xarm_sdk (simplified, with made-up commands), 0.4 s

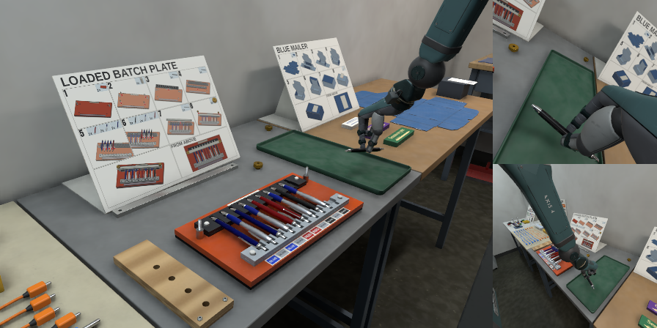R -5 -456 81, 13 4 -99, -35 -93 -8, 0, tips 15 36 125, 16 57 127, 6 44 69. Base. Camera 930 -78 460, -69 -58 -42, -66 75 5
arm.set_servo_cartesian([-4.5, -456.1, 80.8, -175.3, -6.4, -20.8])
arm.set_gripper_position(0)
arm.move_thumb(15.2, 36.2, 124.8)
arm.move_index(15.7, 56.9, 126.8)
arm.move_middle(6.2, 43.7, 68.7)
base.move(0.0, 0.0, 0.0)

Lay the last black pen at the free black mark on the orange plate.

arm.set_servo_cartesian([61.1, -463.1, 95.9, -160.0, -14.8, -44.1])
arm.move_thumb(16.1, 42.3, 123.1)
arm.move_index(16.3, 49.9, 124.8)
arm.move_middle(6.1, 43.7, 68.9)
